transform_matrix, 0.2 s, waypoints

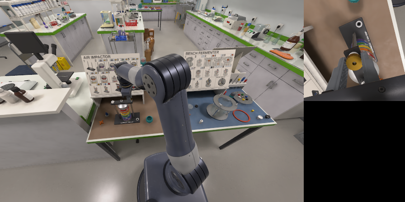R 490 245 244, 0 0 -100, -99 11 0, 26. Base. Head -6 49. Camera 19 146 751, 65 -7 -75, -11 -99 0
matrix: -0.110 -0.994 0.001 0.490 -0.994 0.110 -0.003 0.245 0.003 -0.001 -1.000 0.244; gripper: 0.026
base: 0.000 0.000 0.000
head: -0.106 0.855

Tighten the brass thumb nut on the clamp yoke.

matrix: -0.556 -0.831 -0.002 0.489 -0.831 0.556 -0.004 0.245 0.004 -0.001 -1.000 0.244; gripper: 0.017
